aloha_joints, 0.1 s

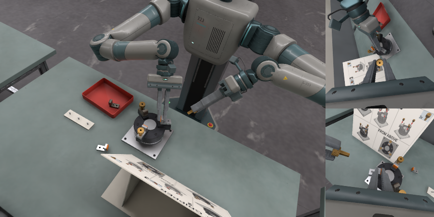R joints 73 20 -65 121 -129 94 55, 601 44 140, 51 35 -78, 55 -84 -1, 11. L joints 99 61 -84 136 77 -57 149, 547 149 225, 50 -52 -69, -71 20 -67, 24. Torso joints 653. Base. Camera 1063 237 805, -58 -25 -77, -52 84 12
[1.733, 1.066, -1.466, 2.379, 1.349, -0.994, 2.598, 0.19, 1.271, 0.344, -1.137, 2.116, -2.244, 1.634, 0.968, 0.08, 0.653, 0.000, 0.000, 0.000]

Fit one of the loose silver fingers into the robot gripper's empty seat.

[1.733, 1.065, -1.466, 2.379, 1.349, -0.995, 2.599, 0.00, 1.254, 0.349, -1.149, 2.117, -2.263, 1.624, 0.965, 0.00, 0.653, 0.000, 0.000, 0.000]
